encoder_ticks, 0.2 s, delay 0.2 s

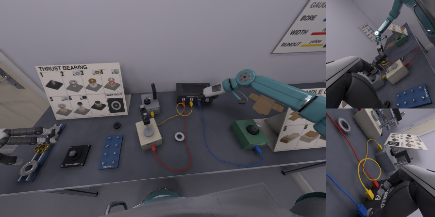R joints 64 63 -65 87 108 -49 -79, 547 -315 99, 38 -1 -92, 16 99 6, 20, tips 16 23 125, 15 71 126, 6 43 74. L joints -2 47 41 122 112 -98 -45, 311 338 219, 12 -32 -94, -32 88 -34, 96, tips 15 12 123, 21 -106 124, 4 -106 125. Torso joints 335. Base. Camera 136 -12 539, 65 -10 -75, -16 -99 0
2778,2759,1303,3035,3274,1485,1148,20,16,23,125,15,71,126,6,43,74,2021,2583,2515,3433,3322,928,1533,96,15,12,123,21,-106,124,4,-106,125,335,0,0,2048

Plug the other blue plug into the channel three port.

2782,2851,1332,3124,3302,1457,1170,39,16,7,125,15,86,126,6,44,74,2022,2584,2514,3432,3322,928,1533,96,15,12,123,21,-106,124,4,-106,125,336,0,0,2048
